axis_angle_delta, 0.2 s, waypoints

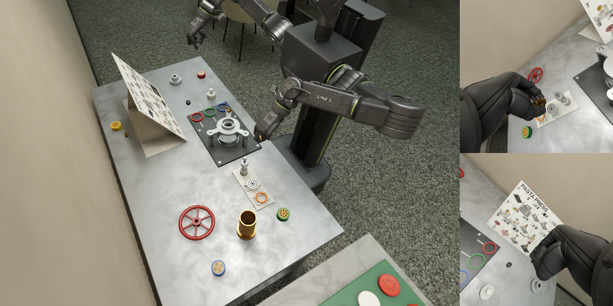R 454 -288 314, 0 0 -100, 100 -2 0, 0, tips 18 37 68, 14 41 105, 5 37 62, -8 34 55, -19 32 50. L 438 192 215, 0 0 -100, -99 -10 0, 10, tips 13 -27 105, 21 -48 105, 6 -50 105, -9 -36 47, -18 -35 42. Base. Camera 831 652 916, -30 -52 -80, -87 50 0

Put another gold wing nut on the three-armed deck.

right position: 0.0 0.0 0.0; thumb: 0.0 0.0 0.0; index: 0.0 0.0 0.0; middle: 0.0 0.0 0.1; ring: 0.0 0.0 0.0; little: 0.0 0.0 0.0
left position: -0.3 -1.6 -0.7; rotation: 0.00 0.01 1.00 6.0; gripper: 0.0; thumb: 0.3 -1.5 -0.5; index: -0.3 1.0 -0.4; middle: -0.1 0.6 -0.2; ring: 0.0 0.0 0.0; little: 0.0 0.0 0.0
base: 0.0 0.0 0.0
